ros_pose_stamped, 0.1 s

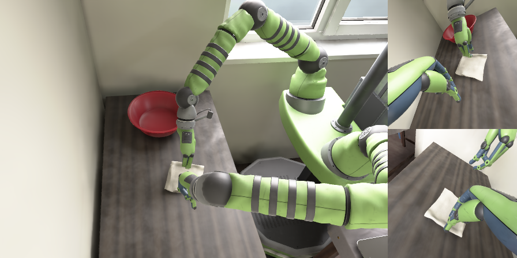R 653 74 854, -1 -8 -100, 18 98 -8, 7, tips 16 25 147, 15 59 144, 6 33 80. L 682 282 932, -1 3 -100, -44 90 3, 6, tips 17 -26 146, 15 -59 144, 6 -33 81. Camera 802 678 1703, -18 -66 -73, -98 18 7
right_pose: {position: {x: 0.6532, y: 0.0745, z: 0.8543}, orientation: {x: -0.092, y: -0.995, z: 0.039, w: 0.004}}
right_gripper: {position: 0.0067}
right_thumb: {thumb_x: 0.0161, thumb_y: 0.0246, thumb_z: 0.1465}
right_index: {index_x: 0.0154, index_y: 0.0592, index_z: 0.1438}
right_middle: {middle_x: 0.0061, middle_y: 0.0334, middle_z: 0.0803}
left_pose: {position: {x: 0.6821, y: 0.2817, z: 0.9316}, orientation: {x: 0.227, y: -0.974, z: -0.016, w: 0.000}}
left_gripper: {position: 0.0055}
left_thumb: {thumb_x: 0.0168, thumb_y: -0.0259, thumb_z: 0.1465}
left_index: {index_x: 0.0154, index_y: -0.0595, index_z: 0.1437}
left_middle: {middle_x: 0.0061, middle_y: -0.0334, middle_z: 0.0809}

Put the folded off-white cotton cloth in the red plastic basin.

right_pose: {position: {x: 0.6536, y: 0.0747, z: 0.8543}, orientation: {x: -0.092, y: -0.995, z: 0.039, w: 0.003}}
right_gripper: {position: 0.0054}
right_thumb: {thumb_x: 0.0147, thumb_y: 0.0228, thumb_z: 0.1463}
right_index: {index_x: 0.0157, index_y: 0.0591, index_z: 0.1435}
right_middle: {middle_x: 0.0062, middle_y: 0.0335, middle_z: 0.0822}
left_pose: {position: {x: 0.6703, y: 0.3293, z: 0.9359}, orientation: {x: 0.321, y: -0.947, z: -0.006, w: -0.001}}
left_gripper: {position: 0.0047}
left_thumb: {thumb_x: 0.0153, thumb_y: -0.0228, thumb_z: 0.1461}
left_index: {index_x: 0.0146, index_y: -0.0593, index_z: 0.1438}
left_middle: {middle_x: 0.0061, middle_y: -0.0334, middle_z: 0.0816}
